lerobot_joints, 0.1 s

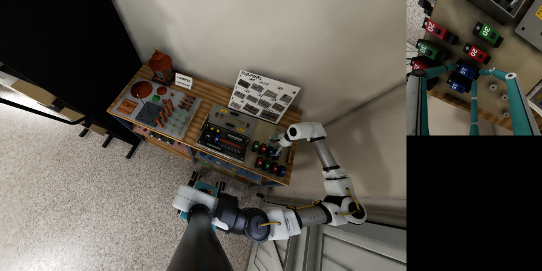R joints 88 67 -84 97 -92 91 -148, 516 -338 76, 0 0 -100, 100 -3 0, 52, tips 0 -56 200, 18 10 200, -18 10 200. Torso joints 310. Base. Camera 89 10 990, 35 14 -93, 36 -93 -1
{"j1.pos": 88.4, "j2.pos": 66.5, "j3.pos": -83.9, "j4.pos": 96.9, "j5.pos": -92.3, "j6.pos": 91.2, "j7.pos": -147.9, "grip.pos": 30, "thumb_x.pos": 0.0, "thumb_y.pos": -56.3, "thumb_z.pos": 199.6, "index_x.pos": 17.8, "index_y.pos": 9.9, "index_z.pos": 200.0, "middle_x.pos": -17.6, "middle_y.pos": 10.4, "middle_z.pos": 199.9, "t1.pos": 309.8, "forward.pos": 0.0, "left.pos": 0.0, "turn_left.pos": 0.0}

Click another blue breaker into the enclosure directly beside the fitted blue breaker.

{"j1.pos": 87.7, "j2.pos": 66.7, "j3.pos": -84.0, "j4.pos": 97.1, "j5.pos": -92.5, "j6.pos": 90.4, "j7.pos": -147.9, "grip.pos": 30, "thumb_x.pos": 0.0, "thumb_y.pos": -56.4, "thumb_z.pos": 199.6, "index_x.pos": 17.5, "index_y.pos": 9.7, "index_z.pos": 199.9, "middle_x.pos": -17.9, "middle_y.pos": 10.8, "middle_z.pos": 199.8, "t1.pos": 309.8, "forward.pos": 0.0, "left.pos": 0.1, "turn_left.pos": 0.0}
